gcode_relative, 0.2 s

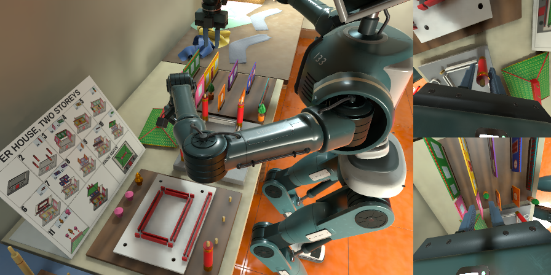R 494 -265 220, -1 0 -100, -100 0 1, 30. L 461 144 81, 0 1 -100, 86 -51 0, 31. Base. Camera 170 835 749, 23 -72 -65, -95 -30 0

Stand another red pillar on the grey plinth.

T1 G91 G1 X8.4 Y32.2 Z-28.7 A0.1 B-0.4 C0.0 S30.2
T2 G91 G1 X-0.2 Y-0.2 Z7.0 A-0.3 B0.3 C-0.1 S36.7
